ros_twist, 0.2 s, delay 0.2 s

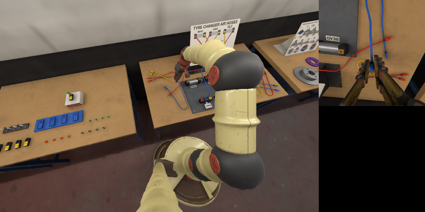R 629 161 157, 14 9 -99, -57 82 -1, 12. Base. Camera 39 205 864, 41 7 -91, 18 -98 0

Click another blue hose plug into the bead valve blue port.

twist: {linear: {x: -0.141, y: -0.067, z: 0.241}, angular: {x: -0.15, y: 0.13, z: 1.10}}
gripper: {position: 0.000}
cmd_vel: {linear: {x: 0.000, y: 0.000}, angular: {z: 0.00}}
